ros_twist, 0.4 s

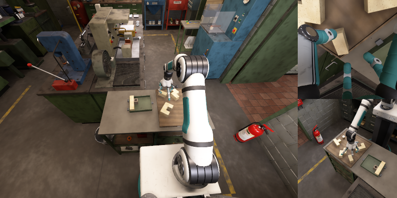R 686 -16 133, 1 1 -100, 18 98 1, 72, tips 0 -44 146, 113 -36 129, 26 35 147, -26 35 147, -108 -35 133. Base. Camera 18 182 893, 60 -4 -80, -7 -100 0

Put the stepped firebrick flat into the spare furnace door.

twist: {linear: {x: 0.039, y: -0.179, z: 0.001}, angular: {x: 0.01, y: 0.01, z: -0.06}}
gripper: {position: 0.075}
thumb: {thumb_x: 0.000, thumb_y: 0.000, thumb_z: 0.000}
index: {index_x: 0.000, index_y: 0.000, index_z: 0.000}
middle: {middle_x: 0.001, middle_y: 0.003, middle_z: 0.000}
ring: {ring_x: 0.000, ring_y: 0.000, ring_z: 0.000}
little: {little_x: 0.000, little_y: 0.000, little_z: 0.000}
cmd_vel: {linear: {x: 0.000, y: 0.000}, angular: {z: 0.000}}
